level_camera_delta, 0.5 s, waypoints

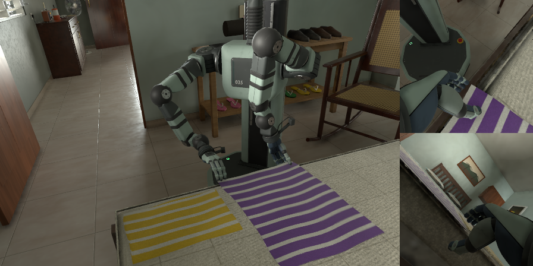R 36 635 833, 22 71 -67, 20 -71 -68, 58, tips 12 3 104, 18 76 105, 3 72 105, -10 76 102. L 304 635 910, 44 66 -60, -3 -66 -75, 54, tips 10 -9 105, 18 -75 106, 3 -75 105, -11 -76 102. Camera 636, -3 47 88, 100 7 0

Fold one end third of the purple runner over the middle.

R504504476486500495495t500505500i500496500m500501500r500498500 L493505481487505496496t503499500i500502500m500503500r500503500
